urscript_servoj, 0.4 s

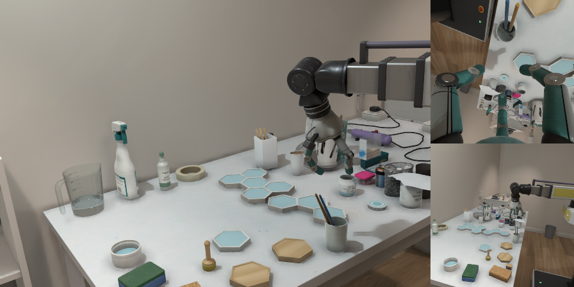R joints -21 50 51 -16 -101 30, 533 117 212, -9 -33 -94, 98 -18 -3, 70, tips 0 -43 147, 37 21 147, -37 22 146. Torso joints 724. Camera -177 921 615, 81 -51 -30, -55 -83 -8
servoj([-0.3743, 0.050, 0.051, -0.2836, -1.7711, 0.5231])
rq_move(130)
set_thumb([0.000, -0.043, 0.147])
set_index([0.037, 0.021, 0.147])
set_middle([-0.037, 0.022, 0.146])
set_torso([0.724])

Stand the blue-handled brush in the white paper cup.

servoj([-0.5667, 0.053, 0.053, -0.3608, -1.8374, 0.5143])
rq_move(129)
set_index([0.037, 0.022, 0.147])
set_torso([0.723])
